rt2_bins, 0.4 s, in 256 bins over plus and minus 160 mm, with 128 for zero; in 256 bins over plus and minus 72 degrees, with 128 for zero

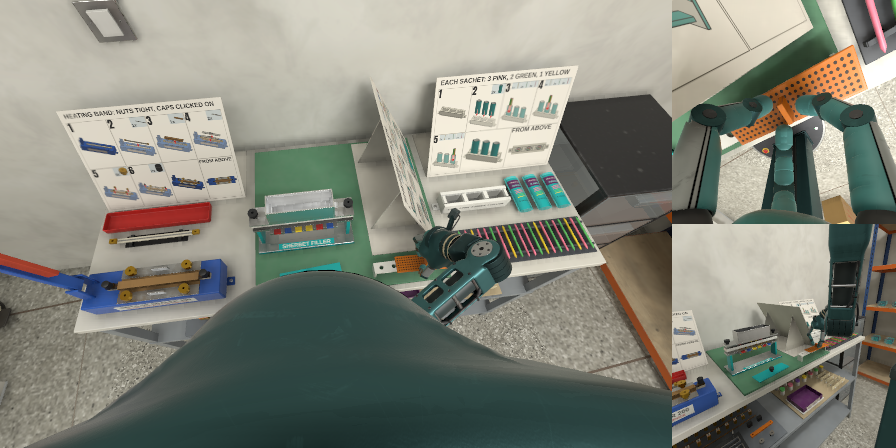R 357 -280 71, 14 0 -99, -87 -47 -12, 27, tips 0 -22 153, 19 11 152, -19 11 152. Base. Head -7 62. Camera 94 -8 823, 47 -6 -88, -12 -99 0

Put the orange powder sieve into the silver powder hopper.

0 128 128 128 128 128 128 225 128 133 128 125 126 129 131 126 128 128 128 128 128 128
